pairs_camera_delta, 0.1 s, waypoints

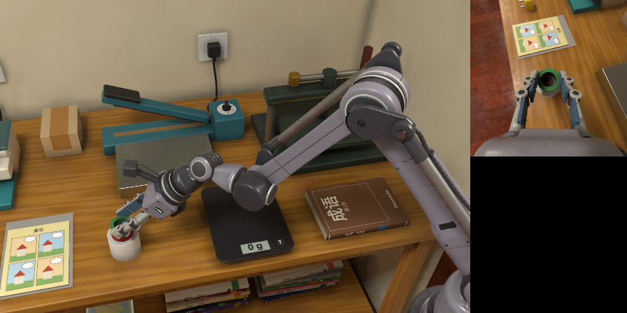R -226 130 995, -74 48 48, 6 -66 75, 39. Camera 861, 2 -74 -67

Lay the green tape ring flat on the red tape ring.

position x=+0 y=+0 z=+0 rotation rx=-0.3 ry=+0.3 rz=+0.2 grip=+40
